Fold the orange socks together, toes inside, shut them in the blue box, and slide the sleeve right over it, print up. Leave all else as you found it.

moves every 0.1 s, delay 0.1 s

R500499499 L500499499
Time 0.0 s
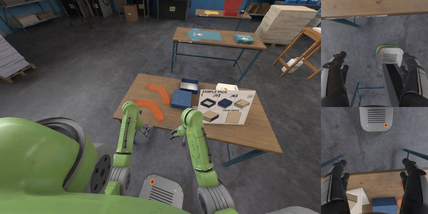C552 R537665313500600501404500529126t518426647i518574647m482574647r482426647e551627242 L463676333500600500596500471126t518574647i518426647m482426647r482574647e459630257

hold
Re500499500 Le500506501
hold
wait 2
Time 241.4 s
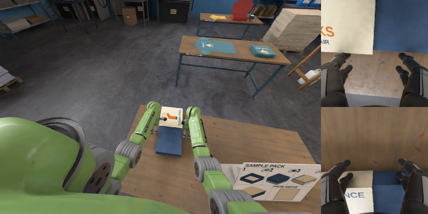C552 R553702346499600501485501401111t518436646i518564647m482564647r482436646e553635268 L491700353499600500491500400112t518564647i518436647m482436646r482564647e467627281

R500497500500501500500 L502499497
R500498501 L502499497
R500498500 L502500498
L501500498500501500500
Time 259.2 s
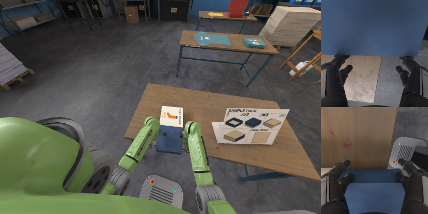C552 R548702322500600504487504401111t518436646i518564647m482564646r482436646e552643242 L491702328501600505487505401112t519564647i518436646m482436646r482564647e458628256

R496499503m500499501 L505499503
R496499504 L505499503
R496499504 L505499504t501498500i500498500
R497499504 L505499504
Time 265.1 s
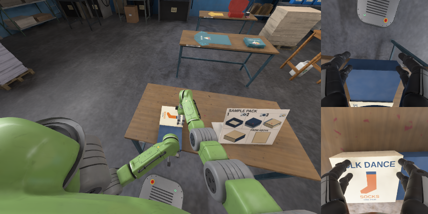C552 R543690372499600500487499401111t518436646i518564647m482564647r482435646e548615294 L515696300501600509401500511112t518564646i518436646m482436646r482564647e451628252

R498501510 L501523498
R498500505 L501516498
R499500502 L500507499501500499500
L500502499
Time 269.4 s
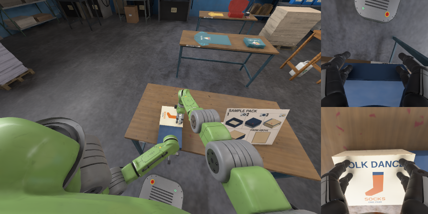C552 R542694376499600500487500401113t518436646i518565646m482564646r482435646e547597306 L517705306502599513401500512112t518564646i518436646m482436646r482564646e454632254

Rm500497501r500503501 L502500506
Ri500495502 L501500506
R501504497e500497501 L501500505
Rm500497501 L501500505501500501500
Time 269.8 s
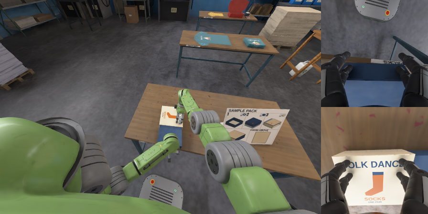C552 R542694376499600500487500401112t518436646i518564647m482564647r482435646e547598306 L517705309502599513401500512112t518564646i518436646m482436647r482564646e456632255

Rr500504501 L501500505r500500501
R500505497i500495501m500498501e501510496 L501500505
L501500505e502505502
L501500505501500500500m500500499
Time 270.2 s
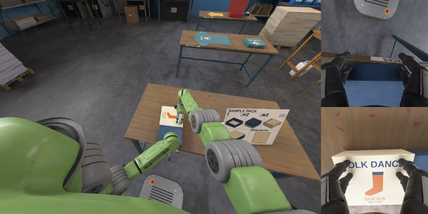C552 R542694376499600499487499401112t518436646i518564647m482563647r482435647e547598306 L518705311501599514401499512112t518564646i518436646m482436647r482564647e457632256

Rm500499500 L501499505
Ri500496500 L501500506
Rm500499500r500504501 L501500506
Rm500500501 L501500505
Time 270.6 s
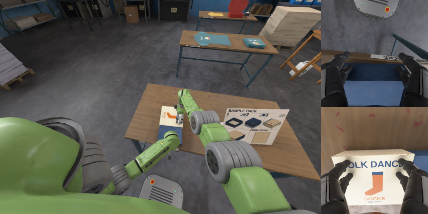C552 R542694376499600500487499401111t518436646i518564647m482563647r482436647e547599306 L518706314501599515401499512112t518564646i518436646m482436646r482564647e458634257

Rm500500501 L501500505501500500500
R501505497i500497501m500500501 L501500505r500500499
Rm500500499 L501500505
L501500505501500500500
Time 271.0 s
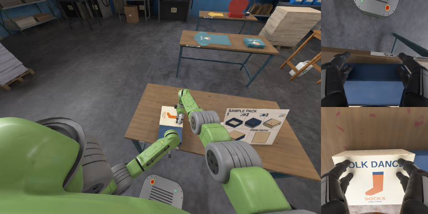C552 R542694376499600500487500401110t518436646i518562647m482564647r482437647e547599306 L518706316501599516401499512112t518564646i518436646m482436646r482564647e459634257

Ri500499500r500502500 L501499505m500500501
Ri500499501 L500500505
Rm500501500 L501500505
L501500505501500500500
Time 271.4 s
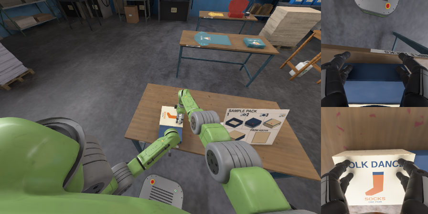C552 R542694376499600500487500401110t518436646i518562646m482563646r482437647e547599306 L518706318501599516401499512112t518564646i518436646m482436647r482564646e460634258

Ri500500501r500501500 L501499505
L501499505r500500501
L502500505
Ri500501500r500500501 L502500505501500500500
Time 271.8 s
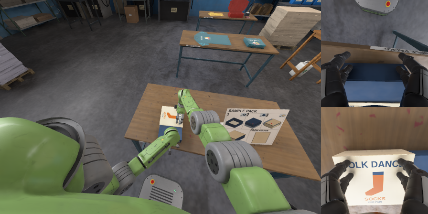C552 R542694376499600500487499401110t518436646i518562647m482564646r482437646e547598306 L519706321501599517401499512112t518564646i518436646m482436647r482564646e461634259

Ri500502500 L501500506
L501500506r500499500
Ri500503499r500499500 L501500505
L501500505501500500500m500500499
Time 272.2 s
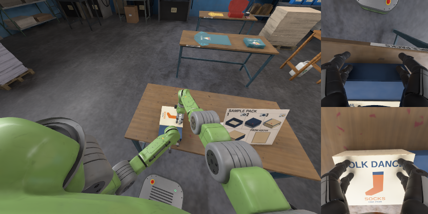C552 R542694376499600500487500401110t518436646i518562647m482564646r482438647e547599306 L519706323501598518401499512112t518564646i518436646m482436647r482564647e463634261

Rr500498499 L501500506
R500506496i500503499 L501500506
Ri500503500r500497500 L501500506
Rr500497500 L501500505501500500500
